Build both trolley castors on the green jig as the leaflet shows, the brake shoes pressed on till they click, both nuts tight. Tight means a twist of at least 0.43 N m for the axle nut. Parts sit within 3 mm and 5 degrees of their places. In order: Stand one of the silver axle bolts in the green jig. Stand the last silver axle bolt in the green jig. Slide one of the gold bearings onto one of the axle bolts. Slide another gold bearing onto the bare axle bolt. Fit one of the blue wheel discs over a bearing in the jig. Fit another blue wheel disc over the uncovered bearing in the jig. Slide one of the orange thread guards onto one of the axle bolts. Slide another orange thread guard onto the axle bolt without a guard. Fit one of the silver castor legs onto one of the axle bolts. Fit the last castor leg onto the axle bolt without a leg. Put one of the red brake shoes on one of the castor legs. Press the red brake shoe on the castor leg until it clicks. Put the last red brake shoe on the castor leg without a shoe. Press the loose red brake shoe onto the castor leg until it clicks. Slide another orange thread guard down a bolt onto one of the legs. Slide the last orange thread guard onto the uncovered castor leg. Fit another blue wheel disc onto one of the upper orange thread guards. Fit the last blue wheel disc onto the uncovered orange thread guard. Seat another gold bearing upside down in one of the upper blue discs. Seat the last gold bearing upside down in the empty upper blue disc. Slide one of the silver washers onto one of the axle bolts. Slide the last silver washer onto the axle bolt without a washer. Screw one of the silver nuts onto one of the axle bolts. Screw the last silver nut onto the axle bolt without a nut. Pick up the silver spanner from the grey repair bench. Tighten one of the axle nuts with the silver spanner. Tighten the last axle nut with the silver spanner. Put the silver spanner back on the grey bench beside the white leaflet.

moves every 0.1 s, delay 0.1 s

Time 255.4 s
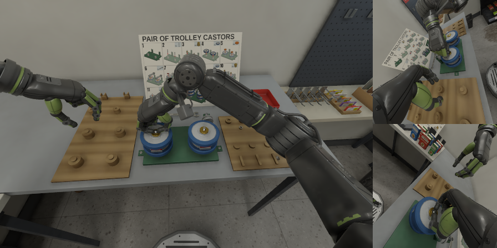C548 R475595330499600502400499493002t518534606i518558608m506545565r490542557l479541552e564577312 L429576328500600502417501445040t515480624i524426626m507425626r490460566l478461559e367552258 E500548

Rt500495500i500505500
Rt499493500i499508500m500499502r500499502l500500502
R501499499501500500500t500496500m500499505l500500503
Rm500500506r500498506l500500503
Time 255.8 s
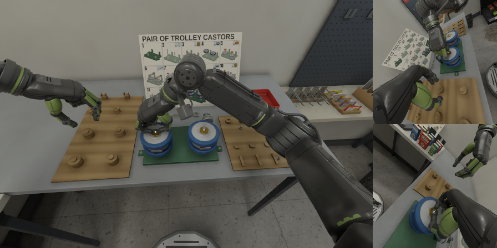C548 R475595330499600502400499493010t517529606i518563608m506545565r490542558l479541553e564577312 L429576328500600502417501445040t515480624i524426626m507425626r490460566l478461559e367552258 E500548

Rm500500506l501498503
R501493499m500500504r500499504l501498503
R501483499m500499503l500498503
R510480501r500500502l500500502
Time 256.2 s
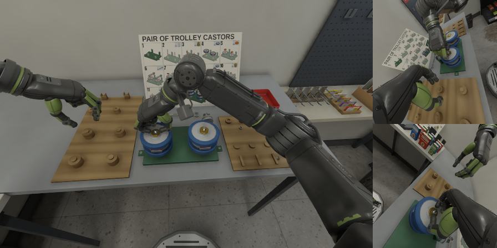C548 R475594330499600503400499493012t518527606i517566608m506544572r491540564l479539557e564577312 L429576328500600502417501445040t515480624i524426626m507425626r490460566l478461559e367552258 E500548

R525486505500501500500m500500501
R541494509499502500500l500500501
R555501513499503500500
R562505515499503500500
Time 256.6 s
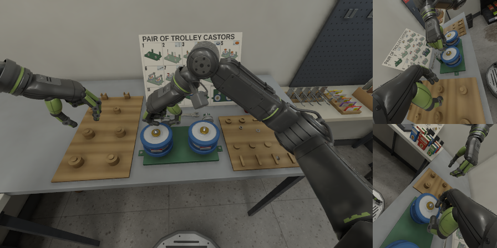C548 R485588332499600502400499494012t518528606i517566608m506543574r491540565l479539559e571575312 L429576328500600502417501445040t515480624i524426626m507425626r490460566l478461559e367552258 E500548

R564506515499503500500
R563506514499503500500
R562506515499504500500e540499478
R563506515499504499500
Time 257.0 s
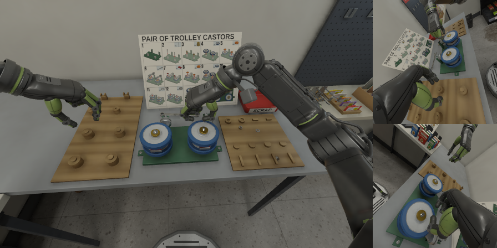C548 R511591339499600501400499499012t518528606i517566608m506543574r491540566l478539560e589577304 L429576328500600502417501445040t515480624i524426626m507425626r490460566l478461559e367552258 E500548

R563505515499503499500
R563505515500503500500
R563505515500503500500
R562510514499503499500
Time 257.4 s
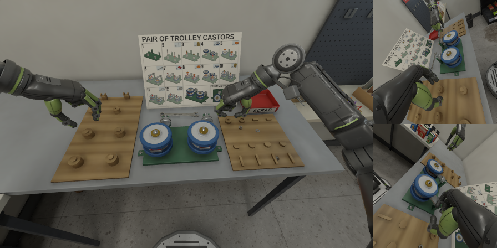C548 R538594346499600501400499505012t518528606i517566608m506543574r491540566l478539560e604576294 L428576328500600502417501445040t515480624i524426626m507425626r490460566l478461559e367552258 E500548

R559517514499503499500
R551529512500503499500
R539541509500503500500
R524542505
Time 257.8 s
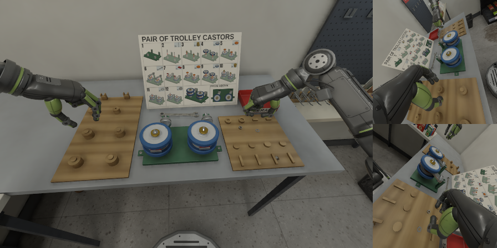C548 R563602352499600500400499509012t518528606i517566608m506543574r491540566l478539560e610576287 L428576328500600502417501445040t515480624i524426626m507425626r490460566l478461559e367552258 E500548

R511532502
R503519500
R499508499
hold
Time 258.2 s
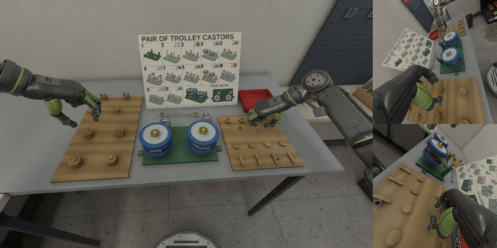C548 R570617354499600500401499511012t518528606i517566608m506543574r491540566l478539560e611581284 L428576328500600502417501445040t515480624i524426626m507425626r490460566l478461559e366552258 E500548

hold
hold
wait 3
R499498499
hold
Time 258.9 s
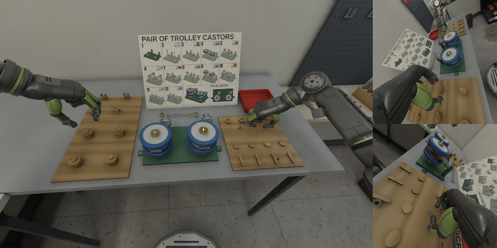C548 R569617354500600500401500511012t518528606i517566608m506543574r491540566l478539560e611581284 L428576328500600502417501445040t515480624i524426626m507425626r490460566l478461559e367552258 E500548

R500499499
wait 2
R500506499
R500512499
R500514499e500502499
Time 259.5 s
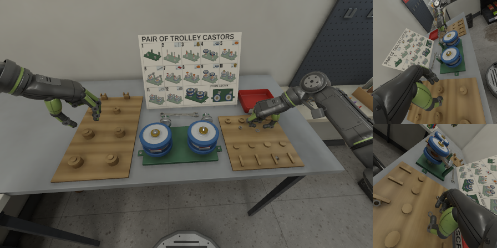C548 R569618354500600500401500511012t518528606i517566608m506543574r491540566l478539560e611581284 L428576328500600502417501445040t515480624i524426626m507425626r490460566l478461559e367552258 E500548

R501511500
R501506499
hold
R500501499500500499500
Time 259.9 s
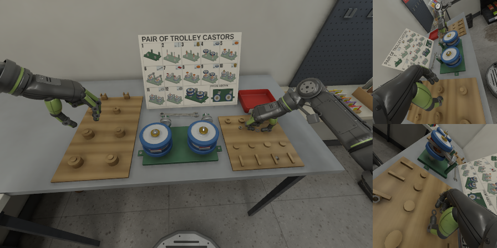C548 R569623354499600500401499511012t518528606i517566607m506543574r491540566l478539560e610582284 L428576328500600502417501445040t515480624i524426626m507425626r490460566l478461559e367552258 E500548

Rt500505501i501496501
hold
Rt500504500i500496501
Rt500502500i500495501
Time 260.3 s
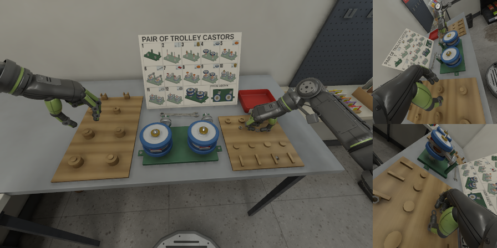C548 R569623354500600500401500511007t518531607i518563608m506544574r491540566l478539560e610582284 L428576328500600502417501445040t515480624i524426626m507425626r490460566l478461559e367552258 E500548

Rt500502500
Rt500502500i501495500
Ri500497500
R502501498t500500499i500498499m500500499l500500499
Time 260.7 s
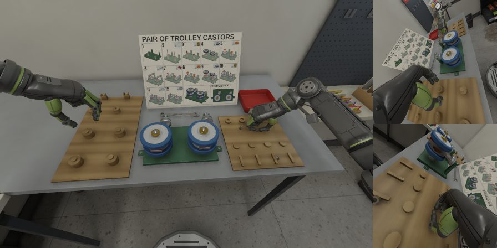C548 R569622354500600500401500511003t518533607i518559608m506544574r491540566l478539560e610582284 L428576328500600502417501445040t515480624i524426626m507425626r490460566l478461559e367552258 E500548

R502497498t500502498i500496498m500500497r500500497l501500497
R501492498t500504498i501495498m500500497
R498480498m500500497r500500497l501501497
R492471497499499500500t500503498m500500497r500500497l500500498
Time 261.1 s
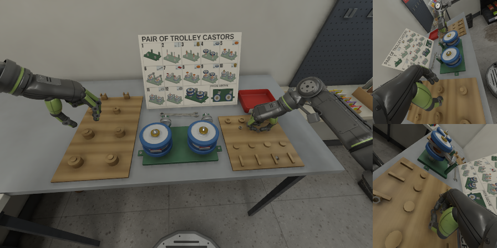C548 R569621354500600500401500511003t518533606i518558608m506544572r491540563l479539557e611581284 L428576328500600502417501445040t515480624i524426626m507425626r490460566l478461559e367552258 E500548

R478466492497498501500t500502499i500498499m500500497l500501498
R464465486494497501500m500500497r499501498
R455470483493496500500m500500499
R450476482492495500500
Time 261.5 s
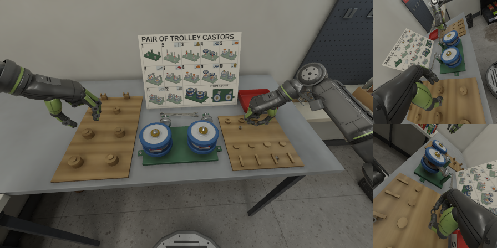C548 R560608351499600495400500508003t518533607i518558608m507544568r490540560l479540555e609578287 L428576328500600502417501445040t515480624i524426626m507425626r490460566l478461559e366552258 E500548

R448479481491495501500
R449479481491496501500
R450479481492496501500e476495521
R450480481492495500500e473494522
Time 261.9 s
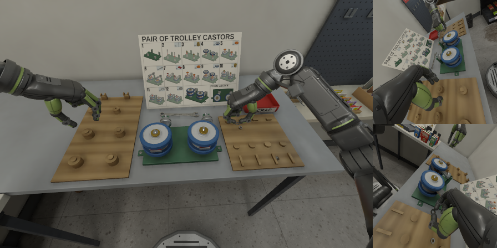C548 R538598342500598483400500501002t518533607i518558608m507544568r490541560l479540554e600578296 L428576328500600502417501445040t515480624i524426626m507425626r490460566l478461559e367552258 E500548

R451480481492495500500e471494521
R455483483493496500500
R468490487495498500500
R481499492497499501500
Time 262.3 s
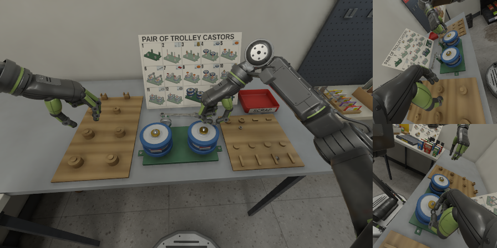C548 R517590334502596472400500494002t518533607i518558608m507544568r490541560l479540554e588575305 L428576328500600502417501445040t515480624i524426626m507425626r490460566l478461559e367552258 E500548

R493503496
R499504498
R501502499500500500500
R501501499
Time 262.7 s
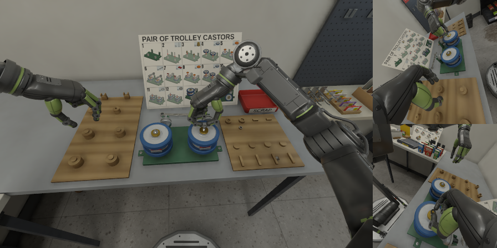C548 R512591332501595469400499493002t518533607i518558608m507544568r490541560l479540554e585576306 L429576328500600502417501445040t515480624i524426626m507425626r490460566l478461559e367552258 E500548

hold
R501500499
hold
hold
hold
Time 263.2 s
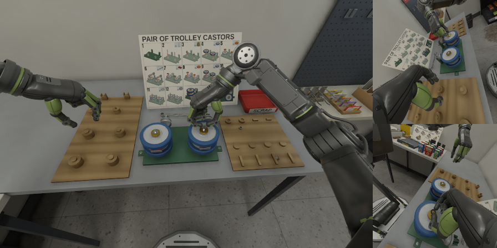C548 R512592332502595469400499493002t518533607i518558608m507544568r490541560l479540554e585576306 L429576328500600502417501445040t515480624i524426626m507425626r490460566l478461559e367552258 E500548

hold
hold
R502500499
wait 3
R501500500
R501501501499500501500
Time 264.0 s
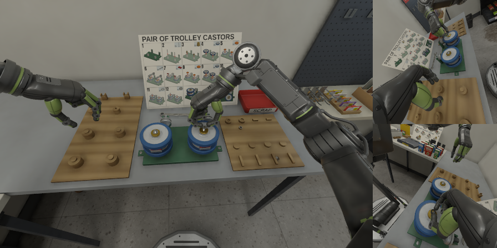C548 R512592332502595469400499493002t518533607i518558608m507544568r490541560l479540554e585576306 L429576328500600502417501445040t515480624i524426626m507425626r490460566l478461559e367552258 E500548

R501501501
R500501500
R500501499
R500501499501500500500
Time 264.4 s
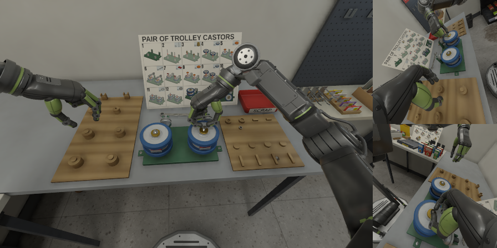C548 R512593333501595468400499493002t518533607i518558608m507544568r490541560l479540554e585577306 L429576328500600502417501445040t515480624i524426626m507425626r490460566l478461559e367552258 E500548

R500501498503500500500
R501500498506500500500
R501500498510500501500
R502500497513500501500
